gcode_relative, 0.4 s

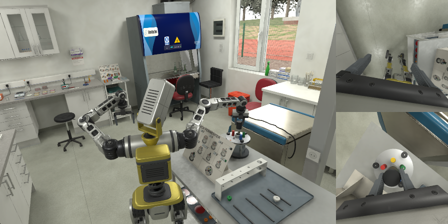R 373 -687 267, 25 -9 -96, -33 -94 0, 41. L 407 165 373, 0 0 -100, 0 -100 0, 110. Base. Camera -980 9 1004, 92 -10 -39, -14 -99 -7

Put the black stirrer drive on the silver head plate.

T1 G91 G1 X-0.1 Y0.3 Z-39.3 A0.0 B0.0 C0.0 S30.8
